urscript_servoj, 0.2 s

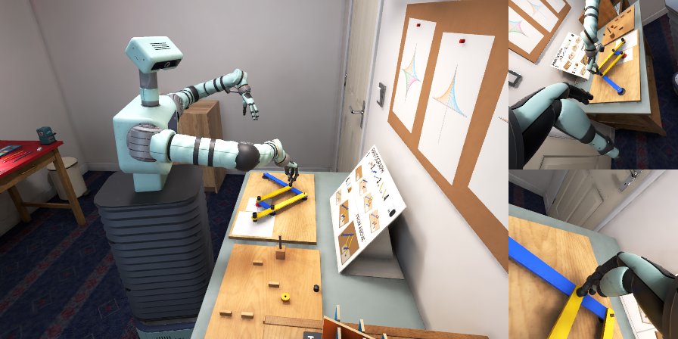R joints 85 28 -88 79 66 -57 77, 570 28 72, -1 0 -100, 90 43 -1, 0, tips 11 48 100, 17 36 102, 3 40 104. L joints 20 85 5 106 139 -93 -9, 420 370 273, 0 0 -100, -50 87 0, 81, tips 13 10 103, 18 -89 104, 3 -90 105. Torso joints 246. Base. Camera 348 -1105 734, 5 88 -46, 100 -8 -5
servoj([1.4794, 0.4886, -1.5310, 1.3844, 1.1509, -0.9947, 1.3397]) # right
rq_move(255) # right
set_thumb([0.011, 0.048, 0.100]) # right
set_index([0.017, 0.036, 0.102]) # right
set_middle([0.003, 0.040, 0.104]) # right
servoj([0.3433, 1.4801, 0.0891, 1.8580, 2.4336, -1.6177, -0.1524]) # left
rq_move(0) # left
set_thumb([0.013, 0.010, 0.103]) # left
set_index([0.018, -0.089, 0.104]) # left
set_middle([0.003, -0.090, 0.105]) # left
set_torso([0.246])
set_base([0.000, 0.000, 0.0000])

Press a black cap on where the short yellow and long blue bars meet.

servoj([1.4745, 0.4855, -1.5321, 1.3836, 1.1431, -0.9936, 1.3440]) # right
set_thumb([0.017, 0.070, 0.084]) # right
set_index([0.015, 0.022, 0.092]) # right
set_middle([0.005, 0.031, 0.098]) # right
